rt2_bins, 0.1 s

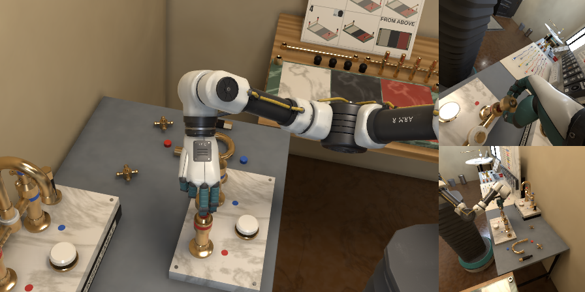R 408 -328 207, 0 1 -100, 3 100 1, 34, tips 15 22 124, 24 70 125, 6 71 125, -10 43 56, -22 42 51. Base. Camera 513 281 938, -14 -71 -69, -99 12 8

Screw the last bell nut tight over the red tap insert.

0 127 128 125 129 128 131 205 128 128 128 128 128 128 128 128 128 128 128 128 128 128 128 128 128 128
